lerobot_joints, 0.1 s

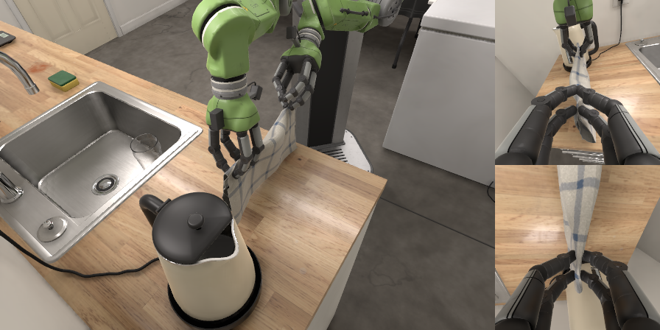R joints 25 59 18 31 144 115 68, 701 -473 1060, 23 -5 -97, 63 77 10, 0, tips 18 -6 147, 18 10 148, -18 8 149, -18 -8 148. L joints -58 11 38 63 135 60 -93, 532 -332 1069, 77 -50 -41, -62 -74 -25, 0, tips 18 3 147, 18 -6 148, -18 -7 148, -18 8 148. Torso joints 755. Camera 1114 -477 1511, -67 4 -74, 15 98 -9
{"right_j1.pos": 24.8, "right_j2.pos": 58.8, "right_j3.pos": 17.8, "right_j4.pos": 30.8, "right_j5.pos": 144.2, "right_j6.pos": 115.3, "right_j7.pos": 67.6, "right_grip.pos": 0, "right_thumb_x.pos": 18.4, "right_thumb_y.pos": -6.5, "right_thumb_z.pos": 147.2, "right_index_x.pos": 18.4, "right_index_y.pos": 9.6, "right_index_z.pos": 147.6, "right_middle_x.pos": -18.4, "right_middle_y.pos": 7.8, "right_middle_z.pos": 148.6, "right_ring_x.pos": -18.4, "right_ring_y.pos": -8.3, "right_ring_z.pos": 148.2, "left_j1.pos": -57.5, "left_j2.pos": 10.5, "left_j3.pos": 38.3, "left_j4.pos": 63.1, "left_j5.pos": 134.9, "left_j6.pos": 60.4, "left_j7.pos": -93.0, "left_grip.pos": 0, "left_thumb_x.pos": 18.4, "left_thumb_y.pos": 3.0, "left_thumb_z.pos": 147.1, "left_index_x.pos": 18.4, "left_index_y.pos": -6.1, "left_index_z.pos": 148.0, "left_middle_x.pos": -18.4, "left_middle_y.pos": -7.4, "left_middle_z.pos": 147.8, "left_ring_x.pos": -18.4, "left_ring_y.pos": 8.2, "left_ring_z.pos": 148.2, "t1.pos": 755.2}

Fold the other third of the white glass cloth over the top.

{"right_j1.pos": 24.8, "right_j2.pos": 58.8, "right_j3.pos": 17.8, "right_j4.pos": 30.8, "right_j5.pos": 144.2, "right_j6.pos": 115.4, "right_j7.pos": 67.6, "right_grip.pos": 0, "right_thumb_x.pos": 18.4, "right_thumb_y.pos": 8.4, "right_thumb_z.pos": 140.1, "right_index_x.pos": 18.4, "right_index_y.pos": -11.6, "right_index_z.pos": 137.5, "right_middle_x.pos": -18.4, "right_middle_y.pos": -16.3, "right_middle_z.pos": 136.5, "right_ring_x.pos": -18.4, "right_ring_y.pos": 14.7, "right_ring_z.pos": 136.2, "left_j1.pos": -57.5, "left_j2.pos": 10.5, "left_j3.pos": 38.3, "left_j4.pos": 63.1, "left_j5.pos": 134.8, "left_j6.pos": 60.3, "left_j7.pos": -93.0, "left_grip.pos": 0, "left_thumb_x.pos": 18.4, "left_thumb_y.pos": -25.0, "left_thumb_z.pos": 128.8, "left_index_x.pos": 18.4, "left_index_y.pos": 35.5, "left_index_z.pos": 118.3, "left_middle_x.pos": -18.4, "left_middle_y.pos": 33.2, "left_middle_z.pos": 119.2, "left_ring_x.pos": -18.4, "left_ring_y.pos": -33.6, "left_ring_z.pos": 118.6, "t1.pos": 755.2}
